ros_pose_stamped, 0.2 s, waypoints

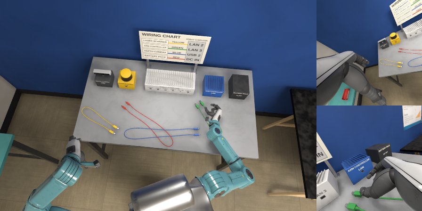R 478 -531 70, 86 6 -50, 9 -100 4, 18, tips 15 23 124, 15 69 125, 7 43 75. L 391 227 488, 0 0 -100, -100 0 0, 96, tips 15 12 123, 21 -106 124, 4 -106 125. Base. Camera 85 21 1434, 36 -17 -92, -41 -91 1
right_pose: {position: {x: 0.4782, y: -0.5310, z: 0.0704}, orientation: {x: -0.865, y: -0.046, z: -0.500, w: 0.006}}
right_gripper: {position: 0.0177}
right_thumb: {thumb_x: 0.0152, thumb_y: 0.0234, thumb_z: 0.1244}
right_index: {index_x: 0.0152, index_y: 0.0688, index_z: 0.1253}
right_middle: {middle_x: 0.0065, middle_y: 0.0433, middle_z: 0.0746}
left_pose: {position: {x: 0.3906, y: 0.2270, z: 0.4885}, orientation: {x: 0.707, y: -0.708, z: -0.001, w: 0.000}}
left_gripper: {position: 0.0960}
left_thumb: {thumb_x: 0.0152, thumb_y: 0.0120, thumb_z: 0.1231}
left_index: {index_x: 0.0212, index_y: -0.1057, index_z: 0.1242}
left_middle: {middle_x: 0.0041, middle_y: -0.1062, middle_z: 0.1253}
base: {forward: 0.0000, left: 0.0000, turn_left: 0.000}

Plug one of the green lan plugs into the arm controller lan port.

right_pose: {position: {x: 0.4800, y: -0.5318, z: 0.0524}, orientation: {x: -0.865, y: -0.045, z: -0.500, w: 0.006}}
right_gripper: {position: 0.0099}
right_thumb: {thumb_x: 0.0152, thumb_y: 0.0254, thumb_z: 0.1244}
right_index: {index_x: 0.0152, index_y: 0.0679, index_z: 0.1253}
right_middle: {middle_x: 0.0055, middle_y: 0.0433, middle_z: 0.0746}
left_pose: {position: {x: 0.3907, y: 0.2272, z: 0.4882}, orientation: {x: 0.707, y: -0.707, z: -0.001, w: 0.001}}
base: {forward: 0.0001, left: -0.0003, turn_left: 0.000}
